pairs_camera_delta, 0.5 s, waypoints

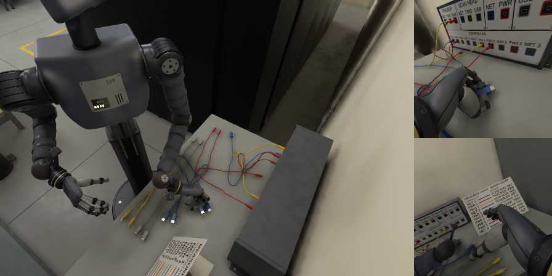R -353 190 785, 85 16 49, 31 60 -74, 96, tips 15 -12 123, 21 106 124, 4 106 125, -13 107 122, -28 104 102. L -27 307 989, 30 87 38, -92 37 -12, 4, tips 18 -32 107, 19 -60 108, 6 -43 64, -9 -41 57, -21 -41 52. Base. Camera 979, 3 -64 -77

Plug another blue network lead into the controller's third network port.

R: position x=+0 y=+0 z=+0 thumb thumb_x=+0 thumb_y=+0 thumb_z=+0 index index_x=+0 index_y=+0 index_z=+0 middle middle_x=+0 middle_y=+0 middle_z=+0 ring ring_x=+0 ring_y=+0 ring_z=+0 little little_x=+0 little_y=+0 little_z=+0 | L: position x=+79 y=+19 z=-54 rotation rx=-3.8 ry=-11.3 rz=-2.0 grip=-4 thumb thumb_x=+1 thumb_y=-11 thumb_z=-7 index index_x=+2 index_y=+12 index_z=-7 middle middle_x=+0 middle_y=-1 middle_z=-2 ring ring_x=-1 ring_y=-2 ring_z=-2 little little_x=+0 little_y=-1 little_z=-1 | base forward=+0 left=+0 turn_left=+0.0
